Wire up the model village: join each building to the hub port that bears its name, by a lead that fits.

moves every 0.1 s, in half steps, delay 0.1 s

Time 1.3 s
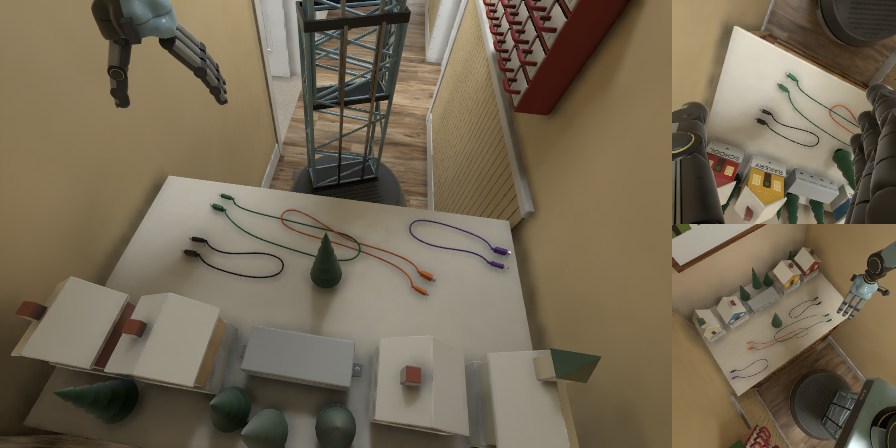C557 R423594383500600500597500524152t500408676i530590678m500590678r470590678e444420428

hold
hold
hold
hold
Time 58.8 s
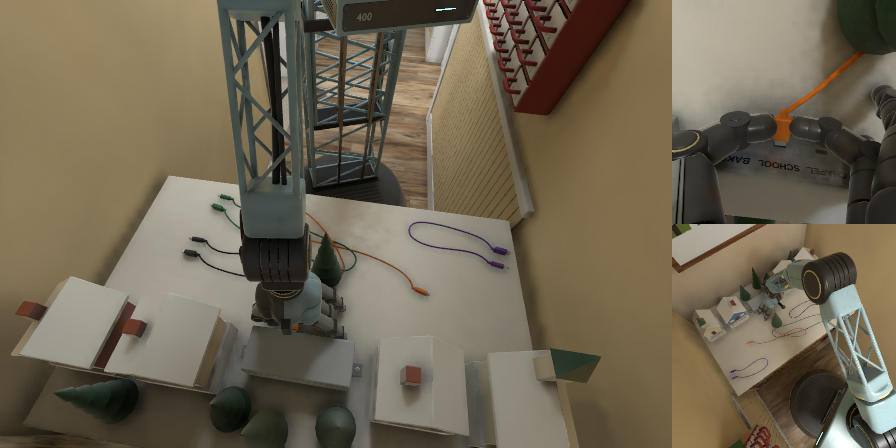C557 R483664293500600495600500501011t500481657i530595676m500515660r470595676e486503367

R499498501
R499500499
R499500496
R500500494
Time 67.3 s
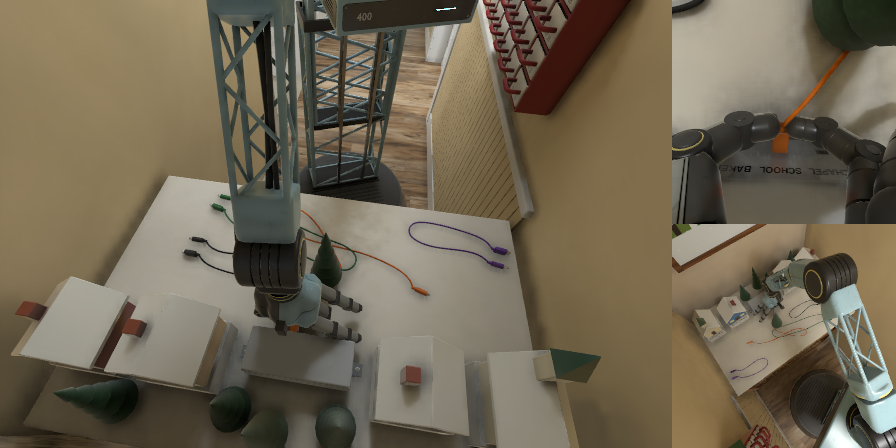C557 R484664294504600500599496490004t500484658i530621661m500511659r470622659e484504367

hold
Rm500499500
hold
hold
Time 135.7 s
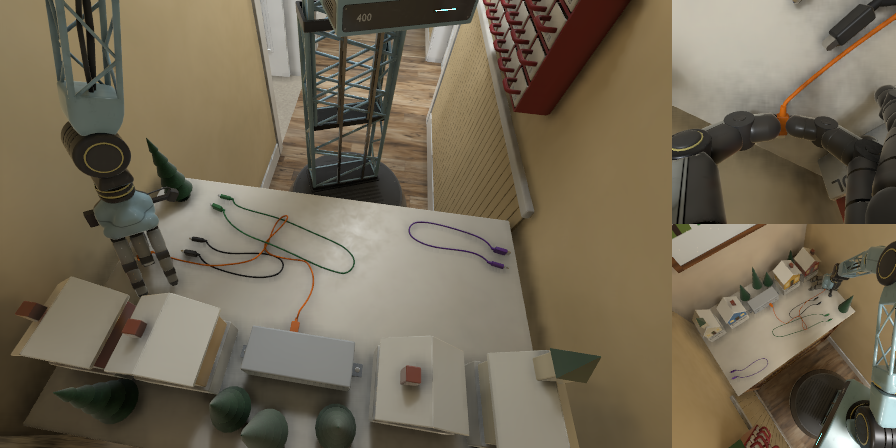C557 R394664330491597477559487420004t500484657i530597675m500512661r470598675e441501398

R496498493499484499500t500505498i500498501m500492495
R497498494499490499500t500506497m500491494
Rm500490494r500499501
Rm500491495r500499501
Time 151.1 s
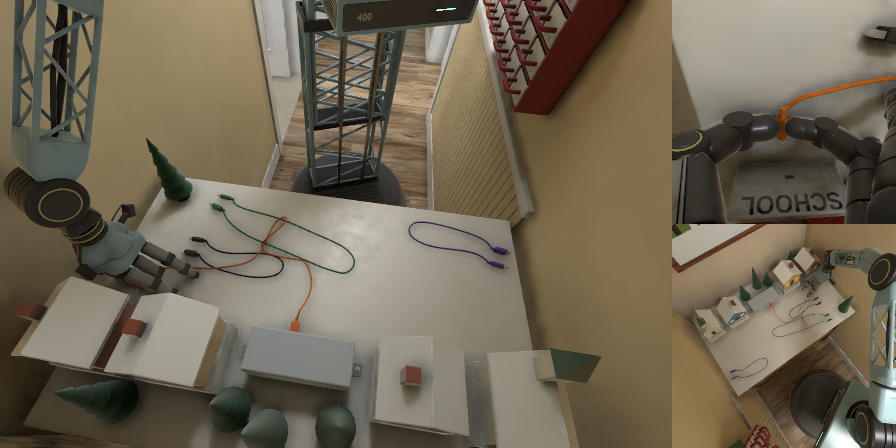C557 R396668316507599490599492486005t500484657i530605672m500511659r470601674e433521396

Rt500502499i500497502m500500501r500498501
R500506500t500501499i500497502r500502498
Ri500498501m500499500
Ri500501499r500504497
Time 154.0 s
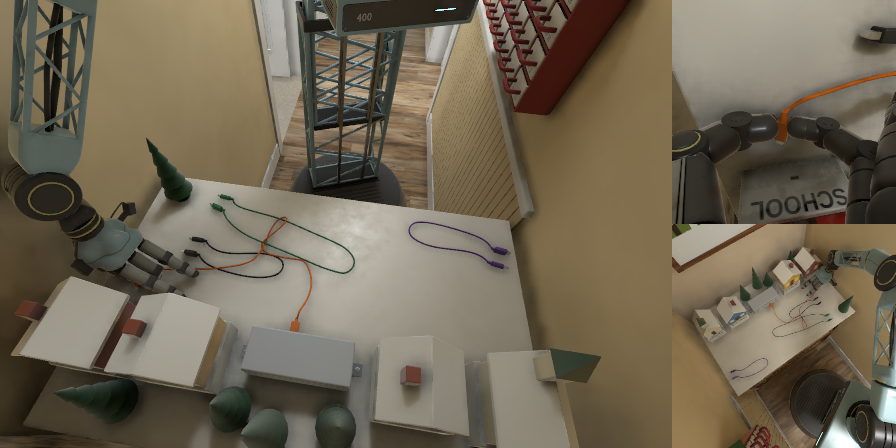C557 R395668317514598487597484481007t500483656i530610669m500513659r470614666e429523401

Ri500506496r500500499
Rr500502499
Rr500502499
Rr500497502
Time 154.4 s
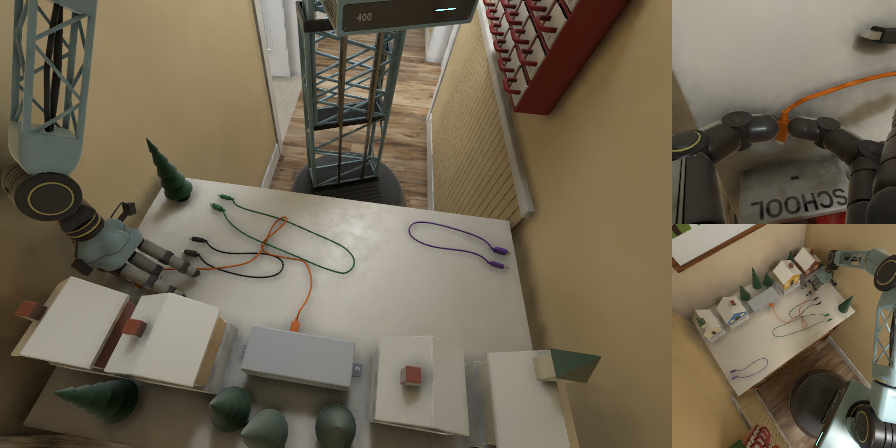C557 R395668317514598487597484481007t500483656i530615665m500513659r470615665e429523401

Rr500499500
R501500499501500501500m500497500r500503498
R501496499501500504500
R501490499501500507500
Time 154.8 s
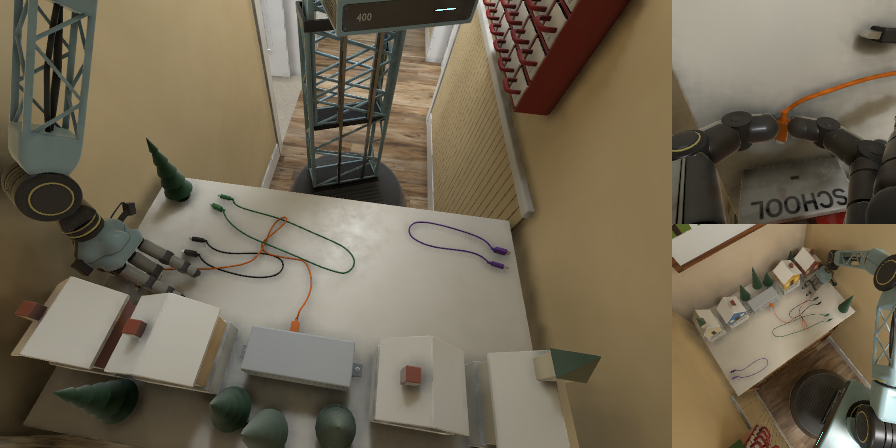C557 R396668317513598487597485481007t500483657i530616665m500513659r470611668e429523401

R500486500501500510500t500503499m500496499
R501484499503500511500t500504499r500501499
R504486499504500513500t500505498i500498501m500496498
R503488500503500511500t500505498i500497502m500495498r500499501
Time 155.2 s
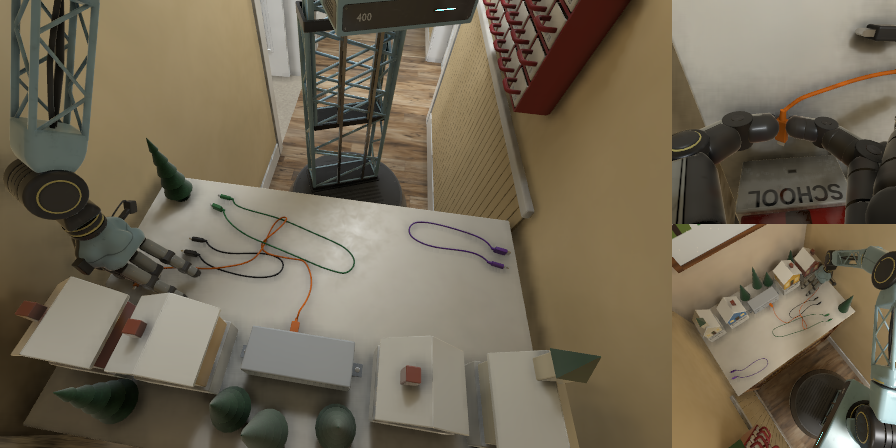C557 R396666317506599488598492481005t500483657i530616665m500512660r470614666e432518398

R503490500501500507500t500506497i500495503m500494497r500499500
R499496501501500504500i500493505m500493497r500499501
R500500500t500507497i500492505m500492497r500497502
R501500499t500507496i500492505r500494504
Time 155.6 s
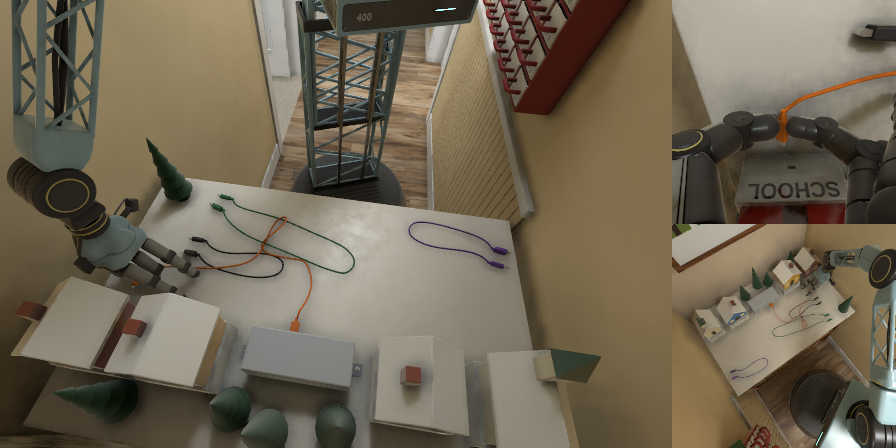C557 R396664317501599489598497480005t500484658i530609669m500512659r470612667e436514396

hold
R500500500499500499500i500494503
R499506501496504490500r500497502
R497510503495506483500i500496502r500497502
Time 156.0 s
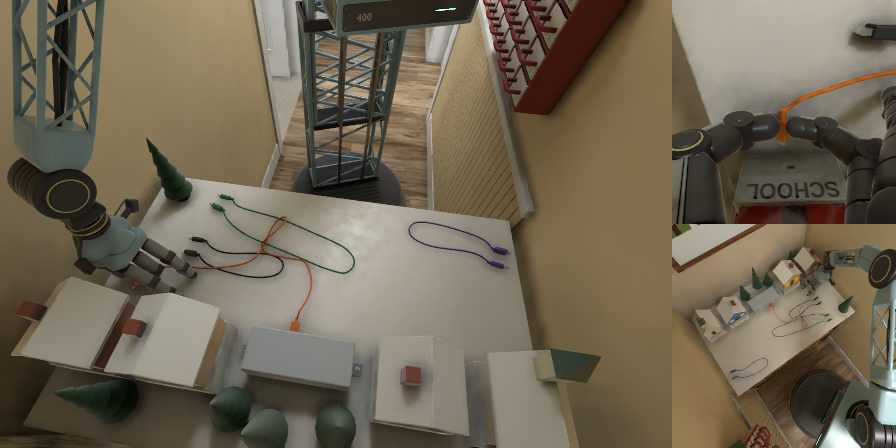C557 R396664317502599489598496480004t500484658i530601674m500512660r470606671e436514396

R496514504493506479500i500496502
R499514501495502480500
R499510501493502484500i500497501r500500499
R500506500494500489500t500505497m500494498r500501499
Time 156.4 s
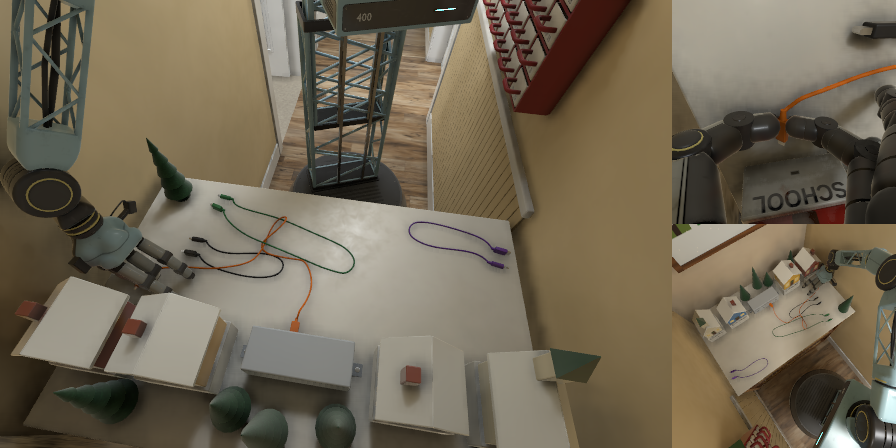C557 R396667317515598485596482478004t500484658i530597676m500512660r470603673e428521402

R500502500t500502499i500501500m500498499r500501500
R500502500500500497500t500499500i500502499m500501500
hold
Rt500498500m500501500
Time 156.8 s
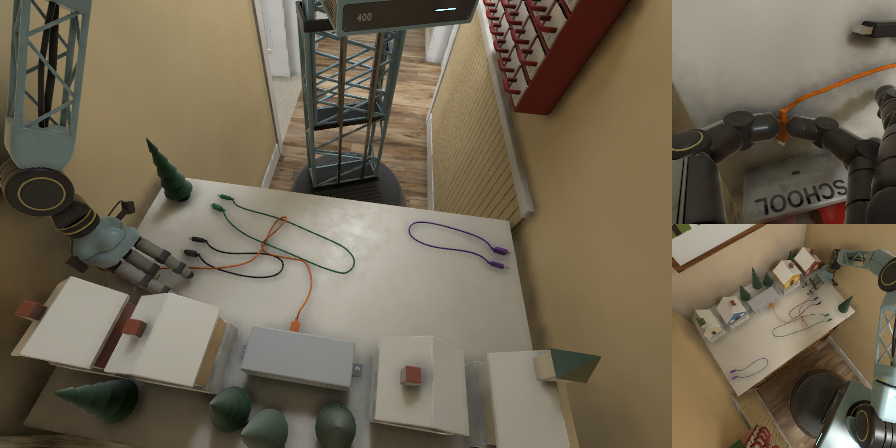C557 R396667317519597483595478478005t500484658i530597675m500512660r470605672e426524405

Rm500501500
Rt500497500m500502500
Rm500502500
Rt500497500m500502500
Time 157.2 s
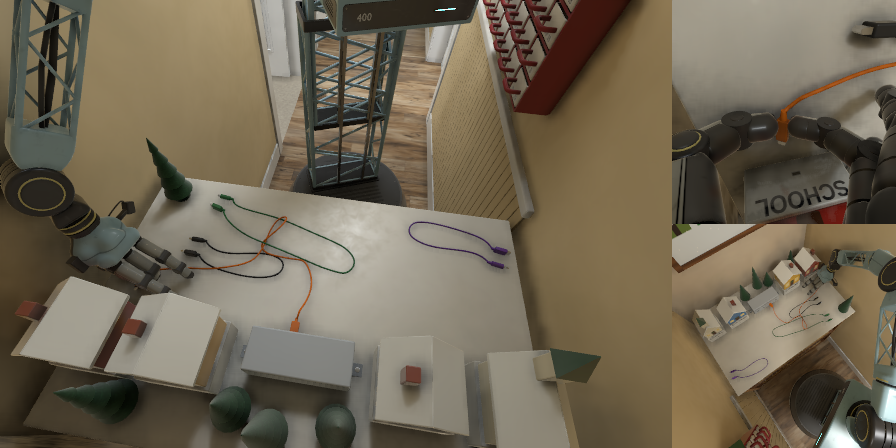C557 R396667317519597483595478478009t500482658i530598675m500514660r470604673e426524404

Rm500501500
hold
hold
R499498496t500499501
R499498493t500502501i500527482m500499501r500521484
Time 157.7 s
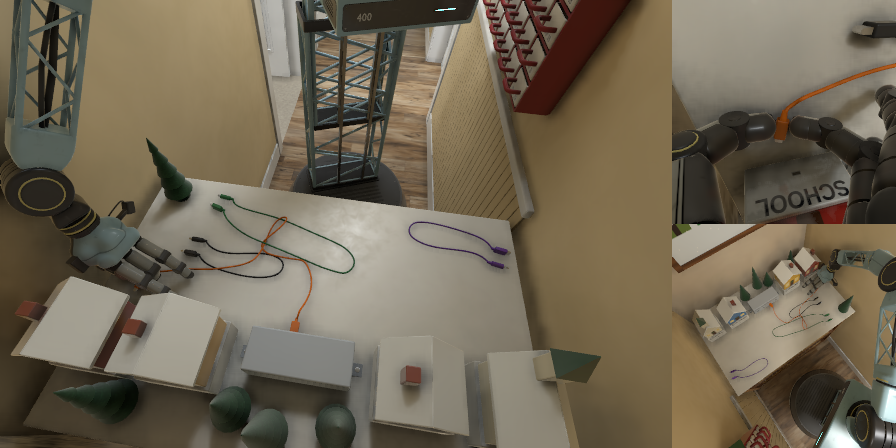C557 R396667317519597483595478478012t500480657i530598675m500515660r470604673e426524404

Rt500506500m500496500
R501500499500502500500m500495500
Rt500505500m500495500
Rt500501499i500501499m500496498r500501499
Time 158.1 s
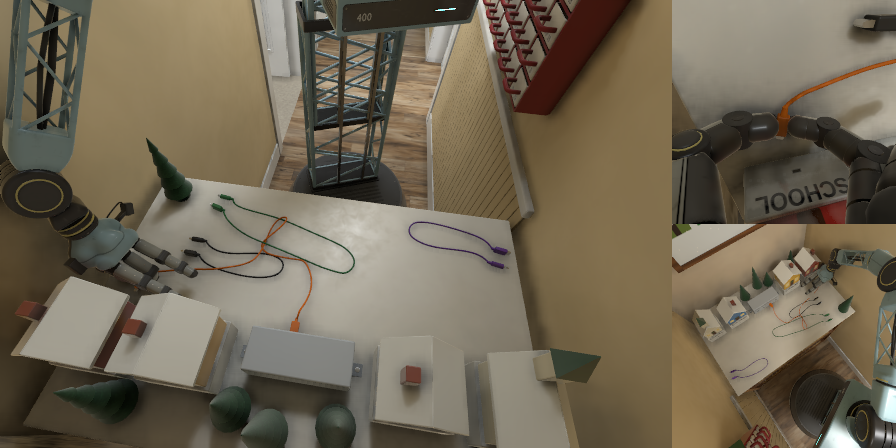C557 R395667316519597483595478477007t500483658i530622659m500513660r470623659e426525404

Rt500502498i500496503m500495497r500498502
Ri500494505m500495496r500496503
Ri500494505r500496503
Rt500503498i500495504m500494497r500497503
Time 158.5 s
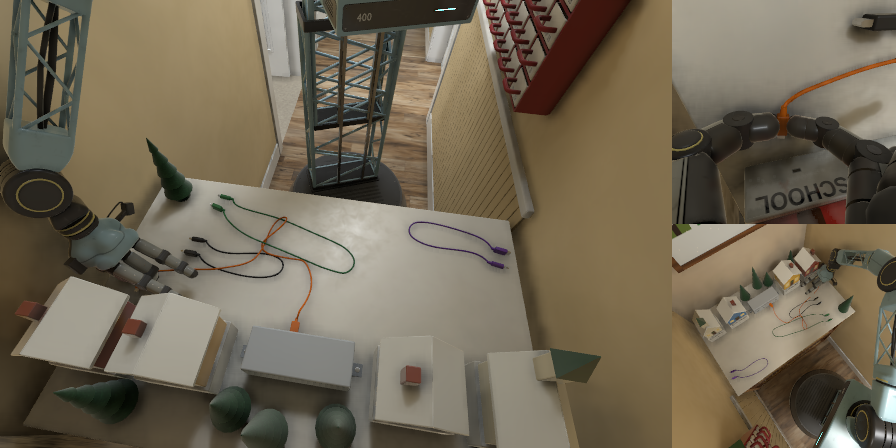C557 R395667316519597483595478477006t500483658i530620660m500513660r470622659e426525404

Rt500504498i500496503r500494504
Ri500496503m500493497r500494505
R500496500501500504500t500505498i500495503m500492497r500495504
R500492500503500509500t500505497i500495503m500491496r500495504
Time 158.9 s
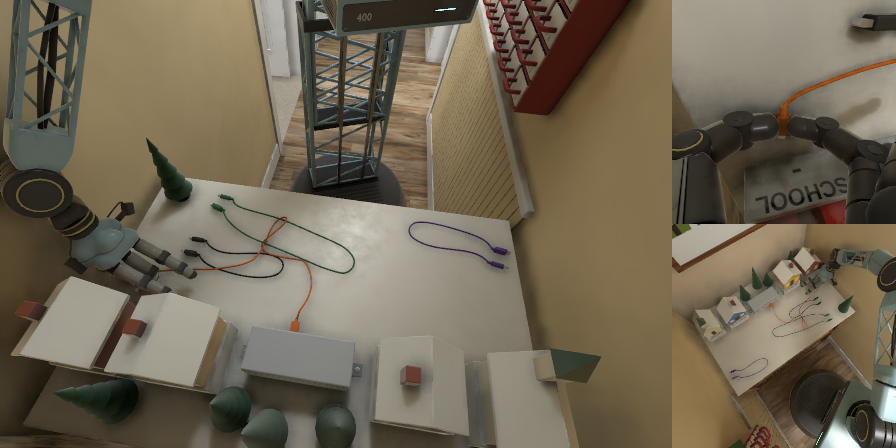C557 R395667316519597483595478477006t500484658i530615665m500513660r470616664e426525404

R503486500503498514500t500506497i500496503r500497502
R503486503505500520500t500507496i500497502m500490494r500498501
R503486500505500523500i500496503m500489494r500498501
R501486499505500520500t500508496i500496503m500488494r500496502
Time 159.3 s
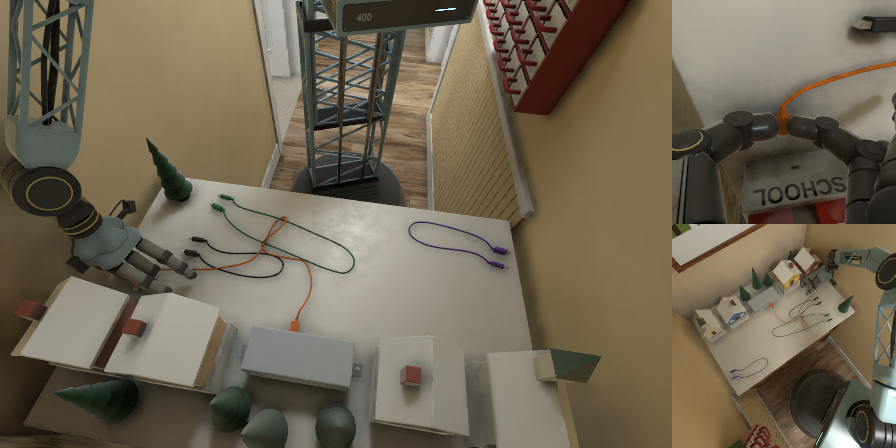C557 R395665316510598485596487477005t500484658i530610668m500512660r470611668e430518400

R500490500503500511500i500496502m500487493r500495503
Rt500509495i500497502r500494503
R500500500501500501500i500497501m500486492r500494503
Rt500510494i500496502m500485491r500495503
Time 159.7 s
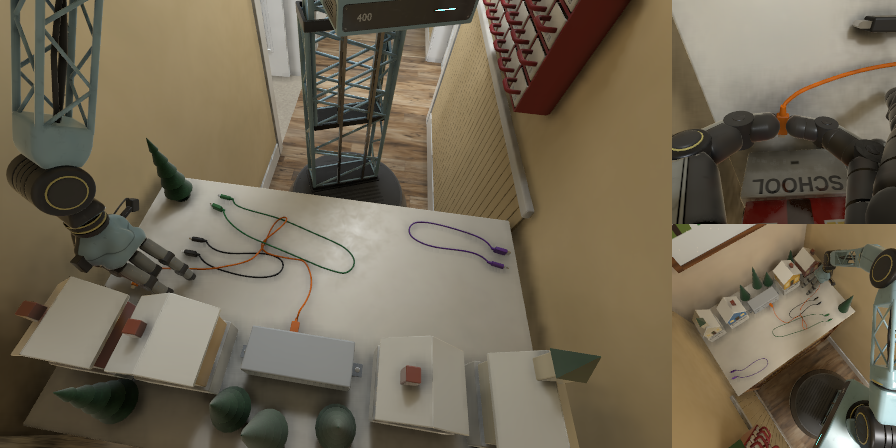C557 R395663316501599487597496476005t500484659i530605671m500512660r470606670e436513396

Ri500496502r500496502
Ri500496502m500484490r500496502
R501498499500498500500
R509496489497492503500t500511493i500496502m500483489r500496502
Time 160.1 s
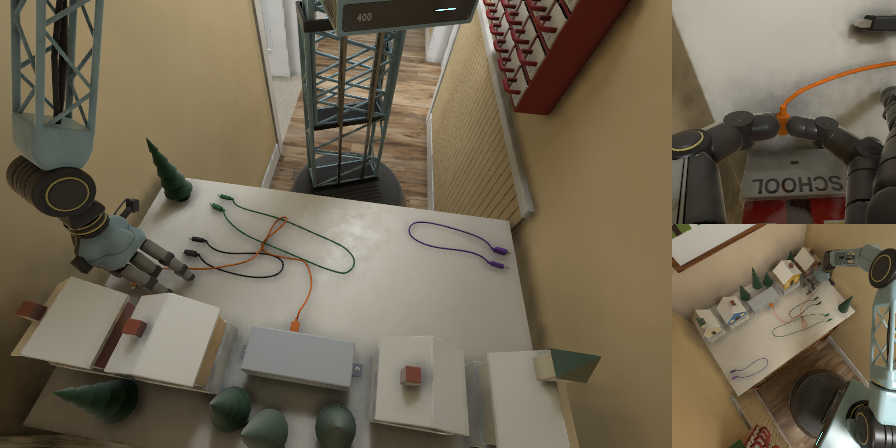C557 R395663316500599488597497477005t500484659i530601673m500512660r470600673e436513396

R514496478496484504500
R510496473494478506500i500496502r500497502
R499500470494476506500
R493500473496478504500
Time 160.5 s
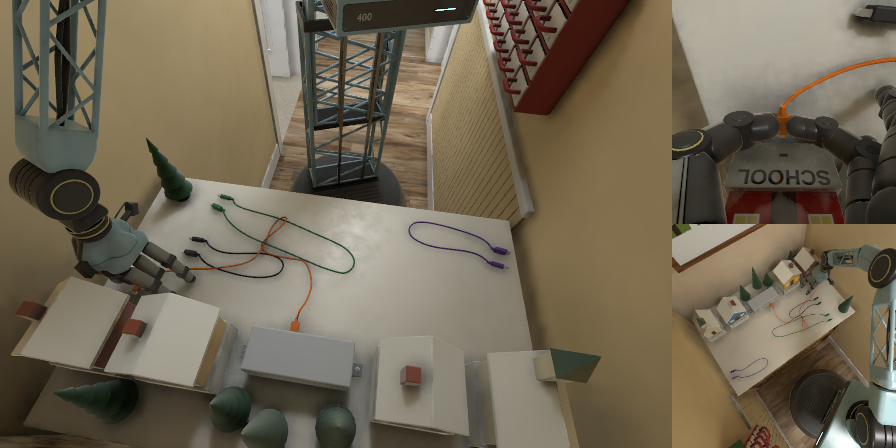C557 R397663312499599486599499487005t500484659i530597675m500512660r470597675e437513395

R493500476497482503500
R496498479497490503500
R496500484499496501500
R496500490
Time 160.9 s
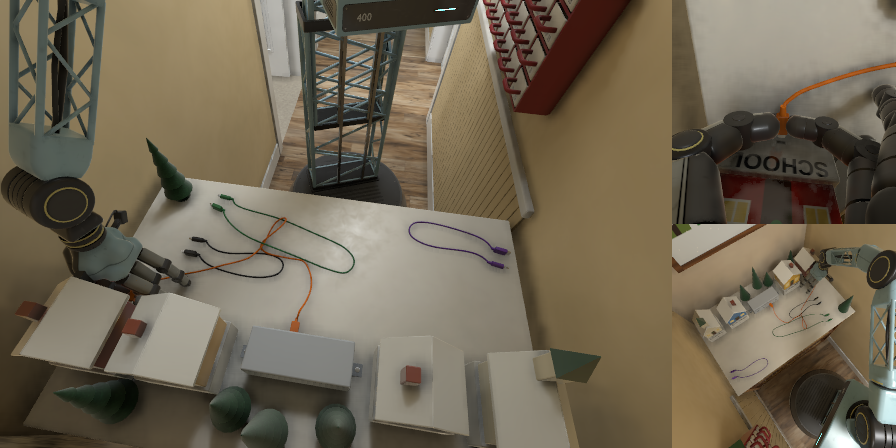C557 R396663307499599483600501499005t500484659i530595676m500512660r470596676e436517395

R499500496
hold
R501498499
hold
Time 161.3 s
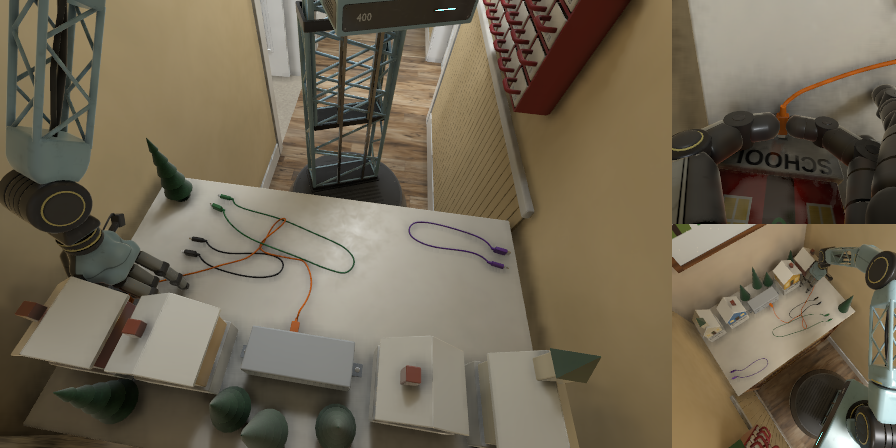C557 R395663306499599483600501500005t500484659i530595676m500512660r470596676e436518394

hold
R500502503501502496500
R500504508503506489500
R498512513503512480500
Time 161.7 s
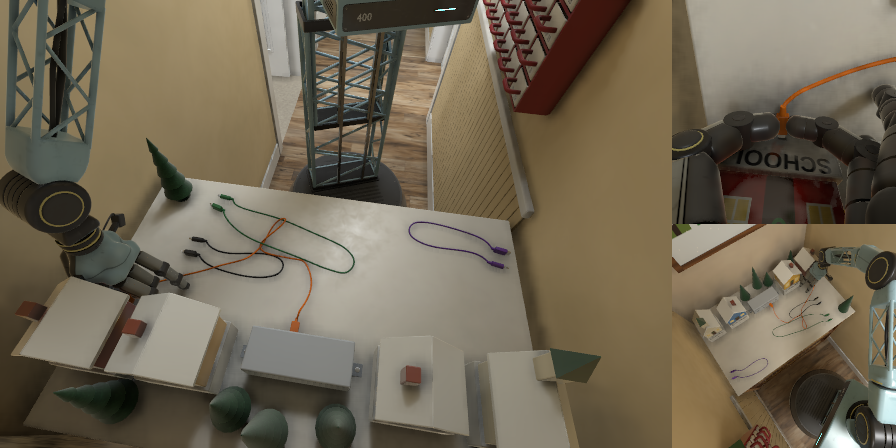C557 R396663306500599483600500499005t500484659i530595676m500512660r470596676e436518395

R500518517503514475500
R498518516503512475500
R498514510503508477500
R501510504502504484500
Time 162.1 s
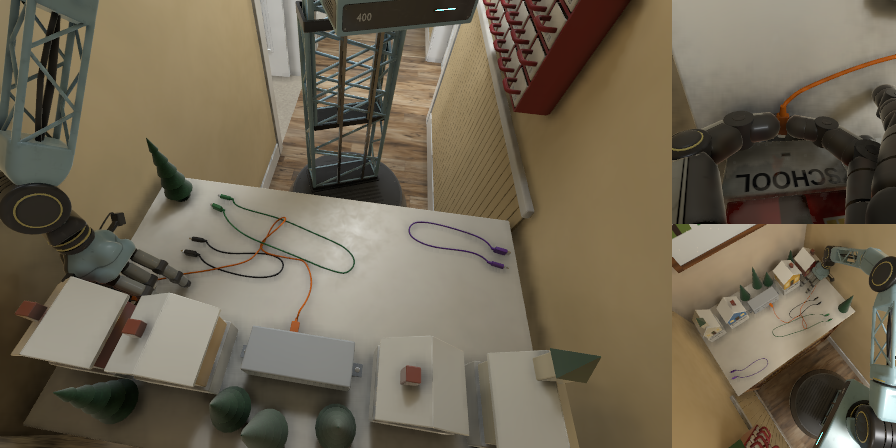C557 R396666309515598486598483490005t500484659i530595676m500512660r470596676e430526399

R501508501500502492500t500509495m500487493r500499500
Rt500503499m500495498
Rt500499500m500500501r500501500
Rm500501500r500501500
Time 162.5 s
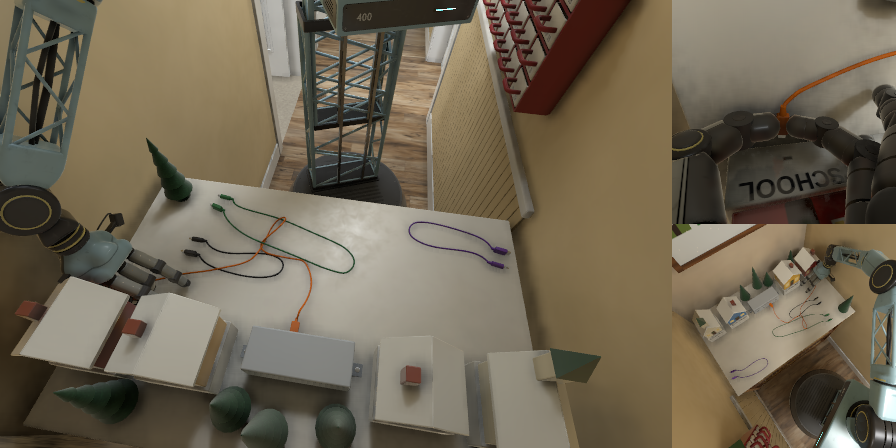C557 R396667309521597485597478488005t500484658i530595676m500512661r470595676e427531400

Rt500498500
Rt500498500m500502499
Rt500497500m500503500
Rt500497500m500503500
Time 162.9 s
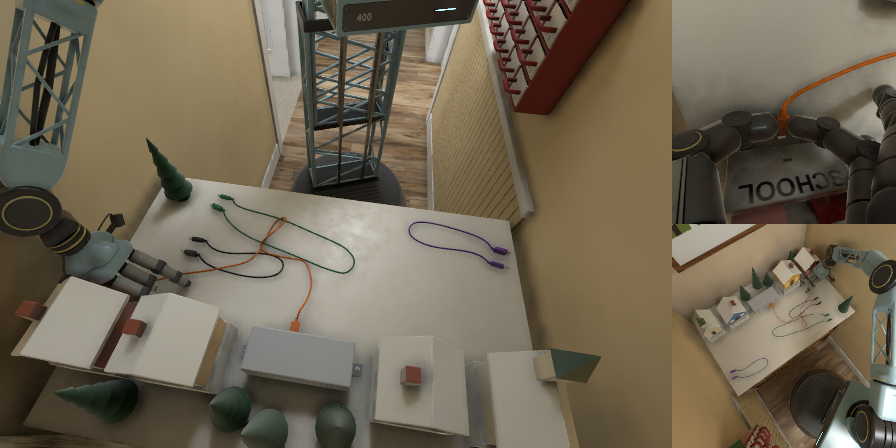C557 R396667309521597486597478488009t500482658i530595676m500514660r470596676e427531400

hold
R501500504t500497501
R501498507m500499500
R501498510m500499500
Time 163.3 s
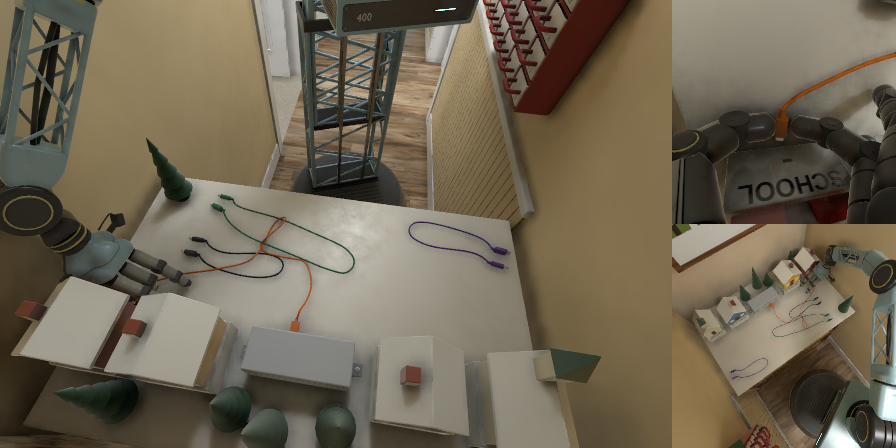C557 R396667310520597486597478488013t500480658i530595676m500516660r470596676e427531400

R501500507
R501500504t500501500i500505497m500501500r500505497
Rm500501500
Rr500504498
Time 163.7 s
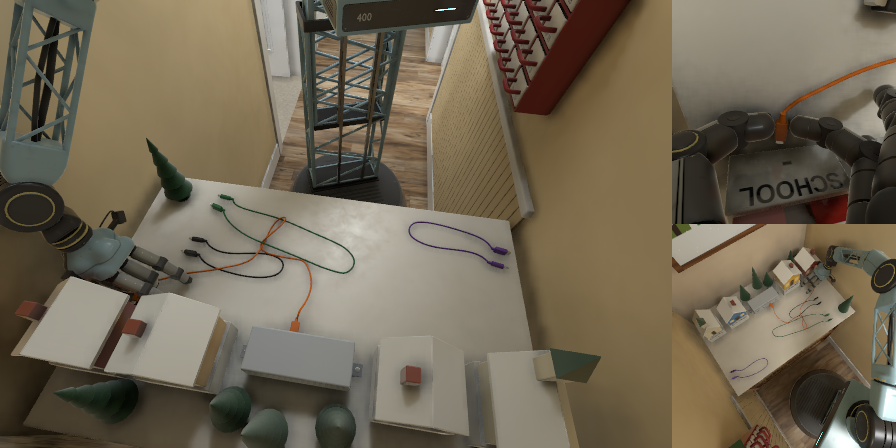C557 R396667311520597486597478488014t500479658i530597675m500516660r470598675e427530401

Rt500501500
Ri500501500
R500500497
R501500496500498500500t500502500i500524484m500498500r500524483
R501500496t500505500m500495500
Rt500505500m500495500
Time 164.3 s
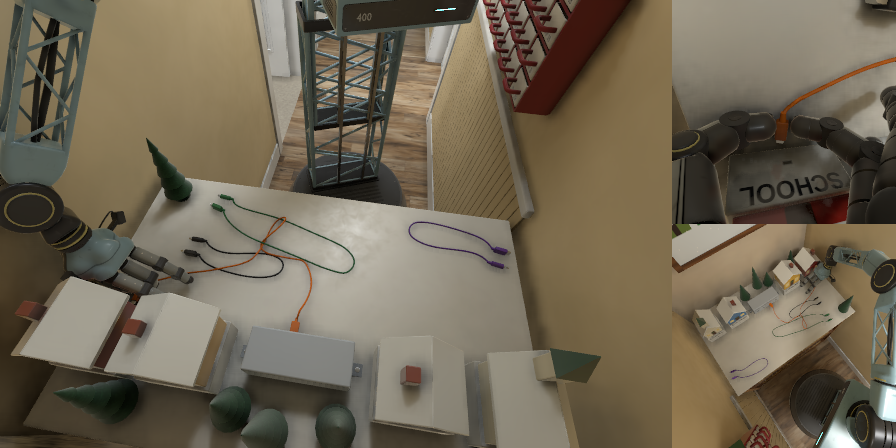C557 R396667310521597486597478489012t500481658i530606670m500516660r470606670e427530401

Rt500505500m500494500
Rt500501498m500496497r500501499
Rt500502497i500497502m500494496r500497503
Rt500504497i500495504m500493496r500494505
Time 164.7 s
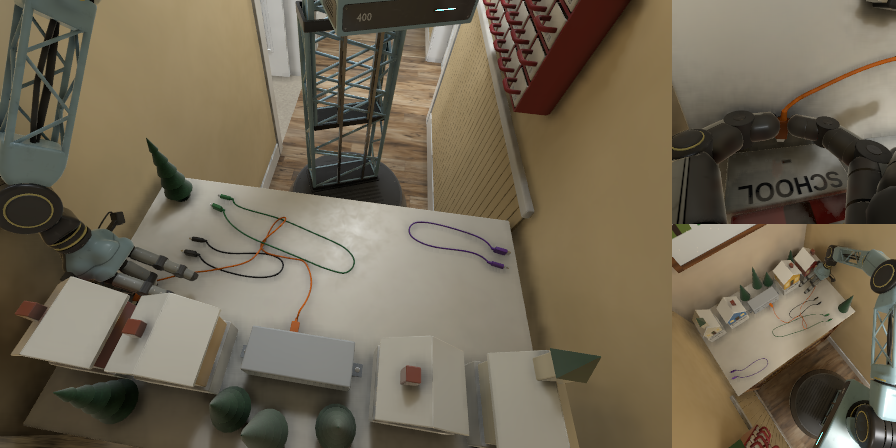C557 R396667310521597486597478489006t500484659i530624658m500513661r470624657e427530401

R500502500i500494505r500493506
Rt500505498i500495504m500493497
Ri500494504m500492497r500494504
Rt500506497i500494504m500491496
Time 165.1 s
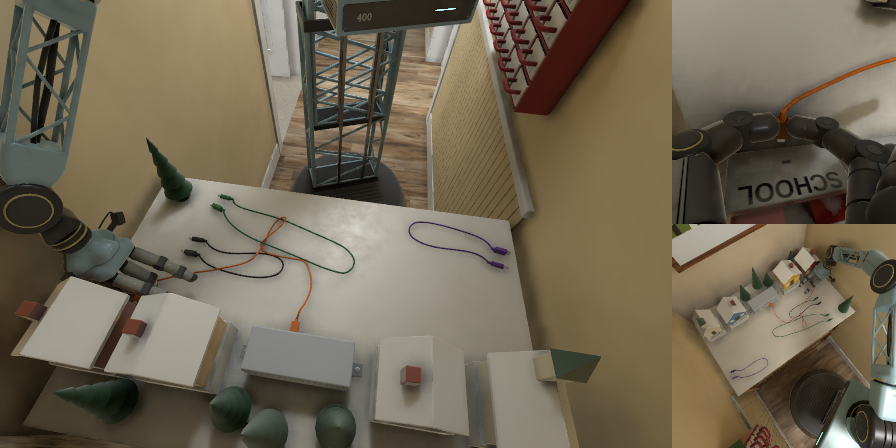C557 R396667310521597486597478489006t500484658i530618662m500513660r470618663e427530401

R500498500500500503500i500495504m500490495r500495503
R501494499500500508500i500496503r500496503
R503488497501498516500t500507496i500496503m500489494r500496503
R504482499503494523500
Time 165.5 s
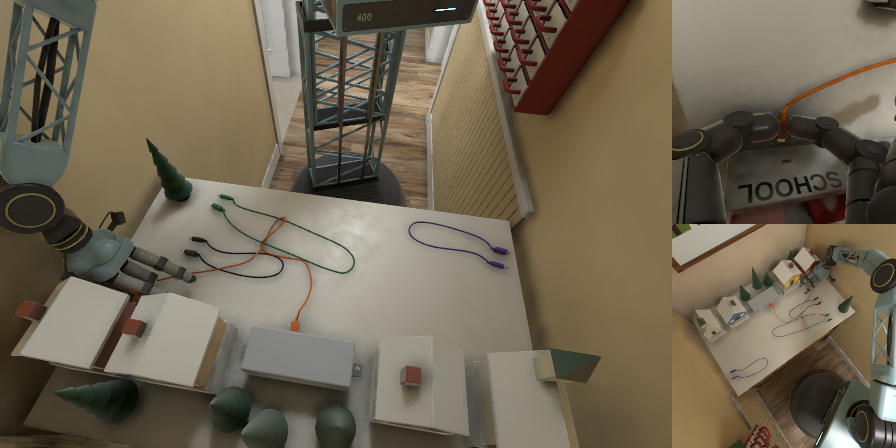C557 R396667310518597486597480489005t500484658i530612667m500513660r470612667e428528400

R503482497504494524500t500508496i500496502m500487493r500496502
R504484496503494523500
R501490496501496516500t500509495i500496502m500486492r500496502
R500494500
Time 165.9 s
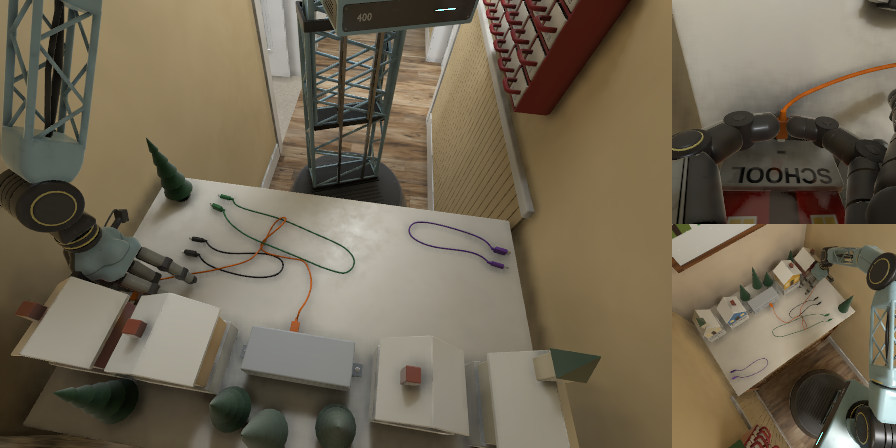C557 R396664309504599488600496493005t500484659i530607670m500512660r470607670e435519395

Rt500510494i500497502m500485491r500497502
Ri500497502m500484491r500496502
Ri500496502m500483490r500496502
R501500499t500511493i500496502r500496502
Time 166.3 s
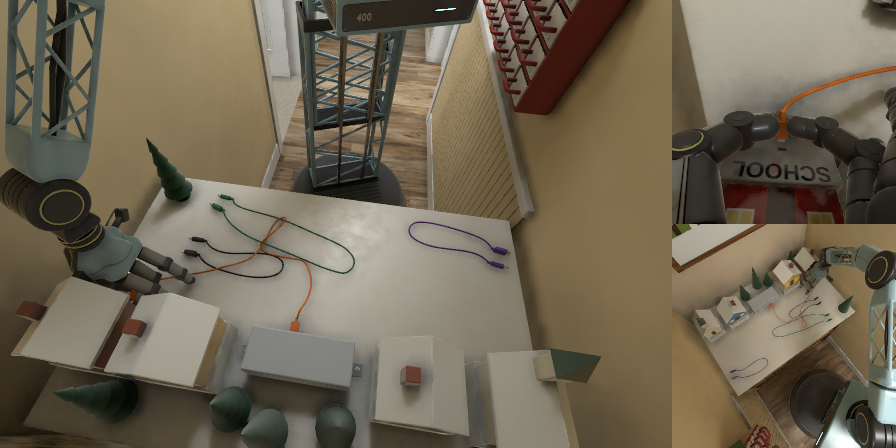C557 R396663309501599488600499493005t500484659i530603672m500512660r470603672e436517394

R501500493500498500500t500512493i500496502m500482489r500497502
R502500487500496500500i500497502m500481488r500496502
R500498486499494501500t500513492i500496502r500496502
R500500492
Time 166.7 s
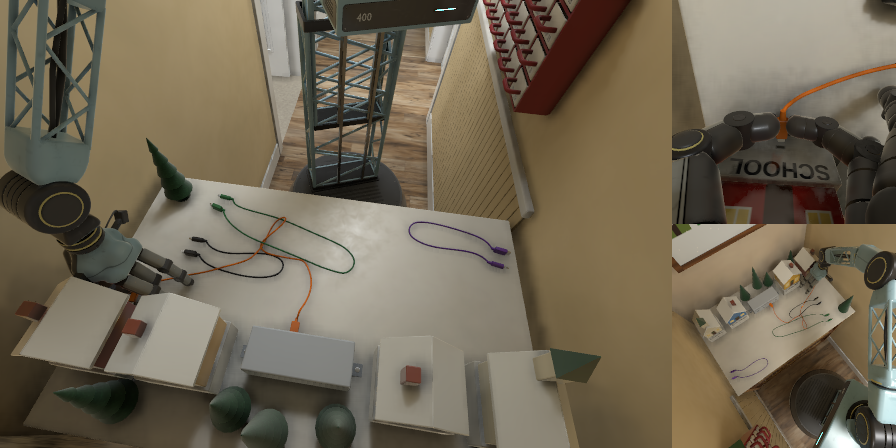C557 R397663308501599488600499495005t500484659i530599674m500512661r470599674e436518393

R500500497
Ri500498501r500498501
hold
R500500500
hold
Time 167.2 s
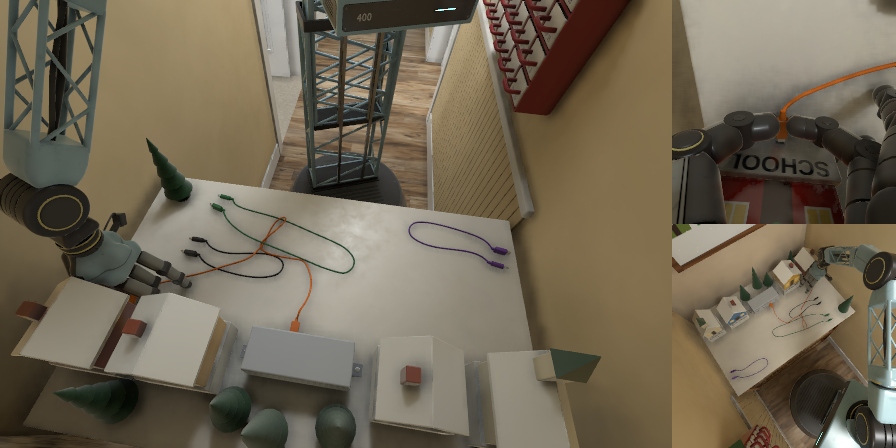C557 R396663307500599487600499497005t500484659i530595676m500512661r470595676e437519393

hold
hold
R499498499
R496498499
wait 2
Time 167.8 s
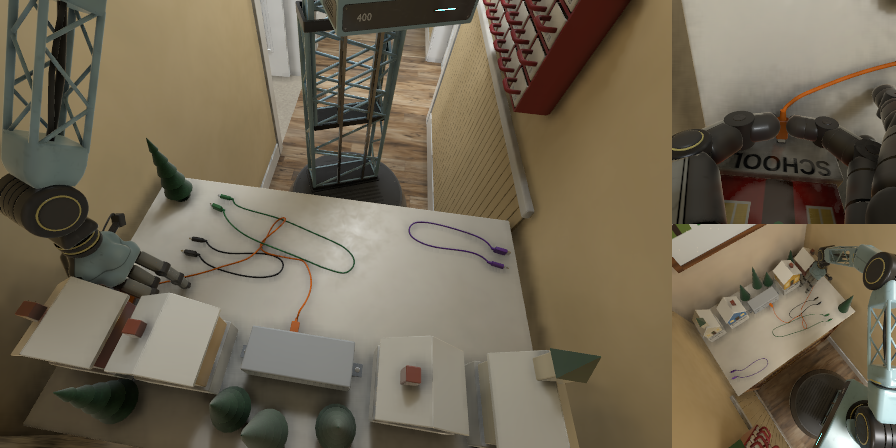C557 R396663306501599487600499497005t500484659i530595676m500512661r470595676e437519393

hold
hold
R499498499500498500500
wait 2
R500498497
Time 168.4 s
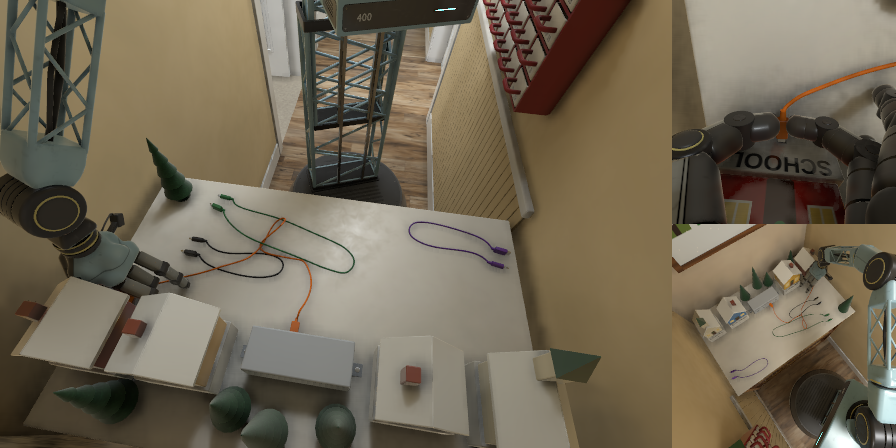C557 R396663306501599488600499498005t500484659i530595676m500512661r470595676e436519393

hold
R499498496
hold
hold
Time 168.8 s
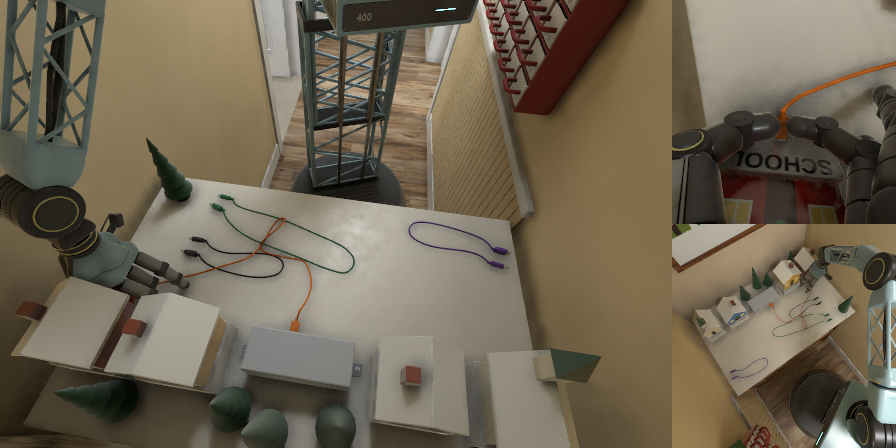C557 R396663306501599488600499498005t500484659i530595676m500512661r470595676e436519393

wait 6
R501498496
hold
hold
hold
hold
hold
R500498494
hold
hold
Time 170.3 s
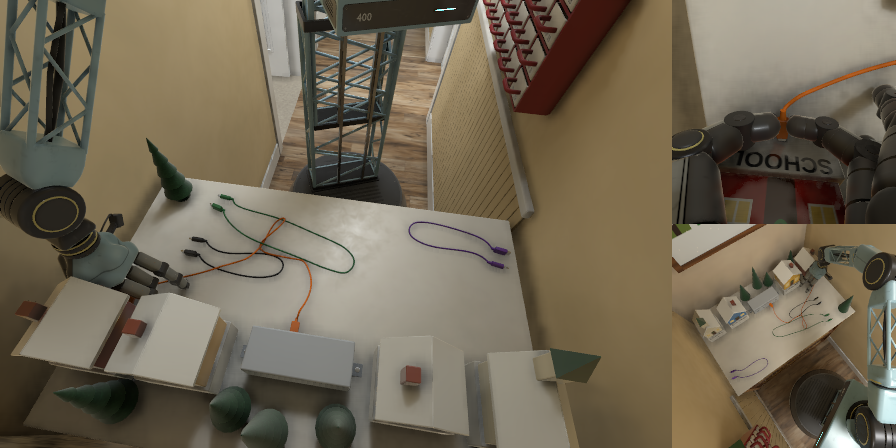C557 R396663306501599487600499497005t500484659i530595676m500512661r470595676e436520393

hold
hold
R501498496
hold
R503498497
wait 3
R503498494
hold
R501498493
hold
hold
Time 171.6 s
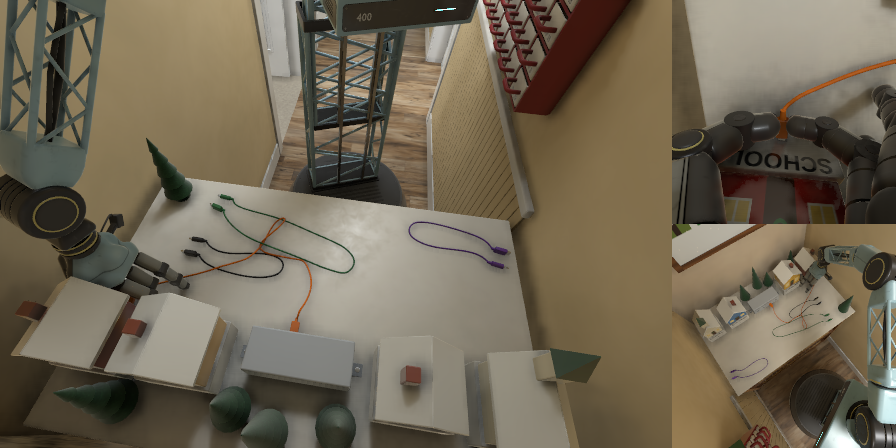C557 R396663306501599487600499497005t500484659i530595676m500512661r470595676e437519393

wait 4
R503500494
R503500494499498501500
hold
R503498494497500500500
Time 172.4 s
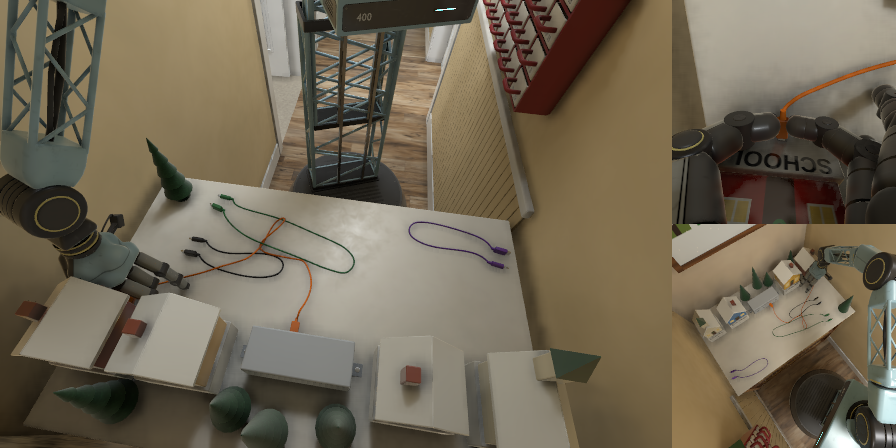C557 R396663306500599487600499498005t500484659i530595676m500512660r470595676e436519393

R503500494497500500500
hold
hold
hold
R503498494
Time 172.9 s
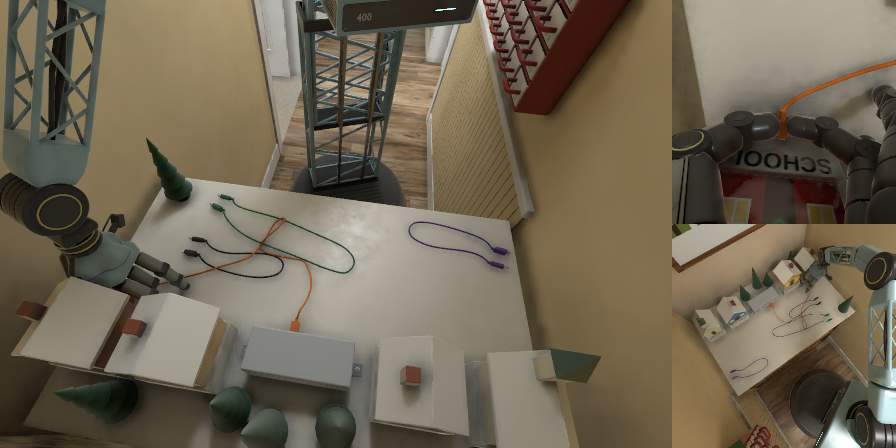C557 R396663306500599485600500498005t500484659i530595676m500512661r470595676e436519394

hold
R503498492
hold
R503500492
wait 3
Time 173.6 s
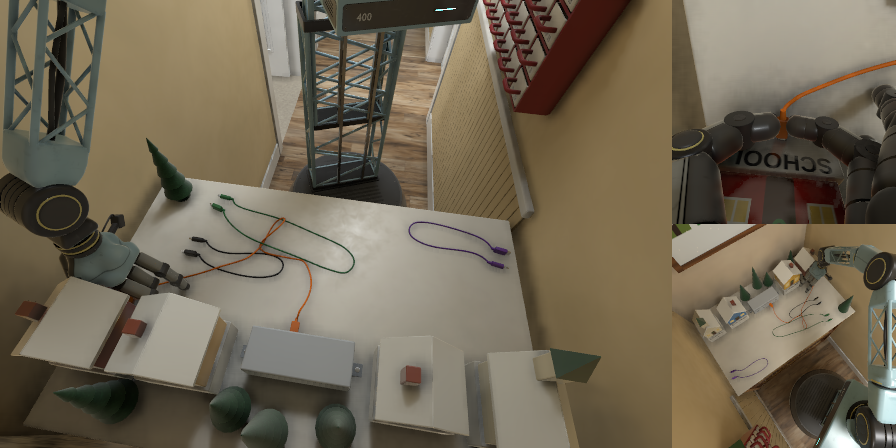C557 R396663305500599485600500498005t500484659i530595676m500512660r470595676e436519393

hold
hold
hold
R504500496500498500500
R506500494500496500500
